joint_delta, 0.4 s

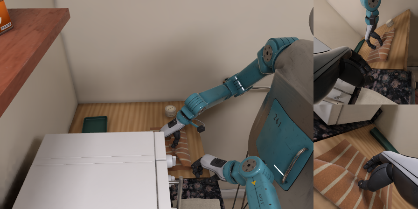R joints 2 40 -23 120 16 -71 37, 394 -260 926, -3 0 -100, 100 0 -3, 39, tips 13 32 124, 21 86 126, 4 86 125. L joints 65 28 -104 128 6 -60 71, 316 -39 1000, 16 -19 -97, -63 73 -25, 18, tips 15 -31 125, 21 -63 126, 4 -63 125. Torso joints 440. Base. Camera 542 472 1704, -10 -79 -60, -99 13 0

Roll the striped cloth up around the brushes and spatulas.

R501500499498502500499515t498484500i500500500m500500500 L500500500500500500500501t500500500i500500500m500500500 B500500500
